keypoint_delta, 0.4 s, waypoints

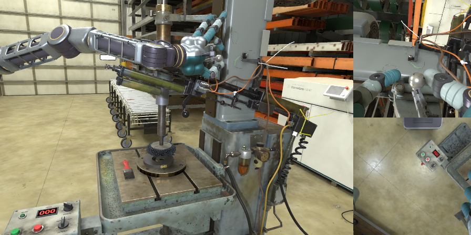R -601 -185 582, 0 100 0, 42 0 91, 202, tips 0 -119 232, 37 116 235, 0 116 235, -37 116 235. L 187 -3 1050, 76 -3 65, 8 100 -5, 43, tips 0 37 232, 37 -161 209, 0 -34 235, -37 -164 207. Camera 648, 1 26 97, 100 -3 0

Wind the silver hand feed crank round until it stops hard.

R499500500500500500500499500t500500500i500500500m500500500r500500500 L494487500498472504496504501t500488497i500497497m500500500r500500500
